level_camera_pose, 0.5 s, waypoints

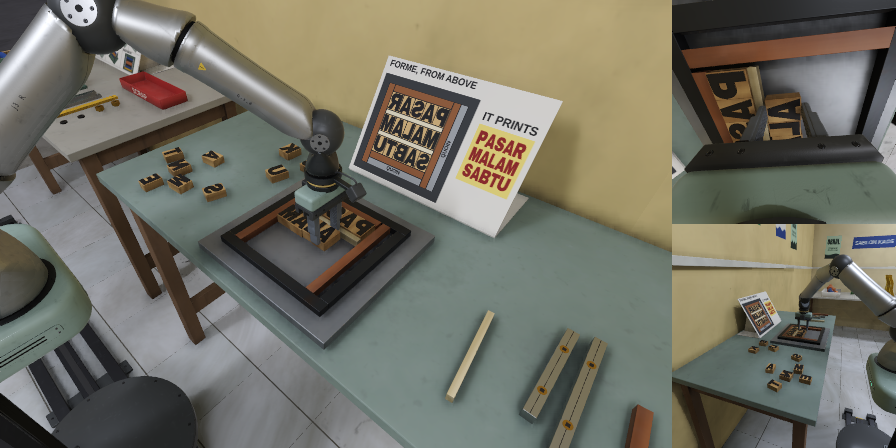R -27 538 597, 0 100 0, -67 0 -74, 49. Base. Camera 587, -1 66 75, 100 1 0
R493634399500600500433500426049 B500500500

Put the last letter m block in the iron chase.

R493634399500600500433500425048
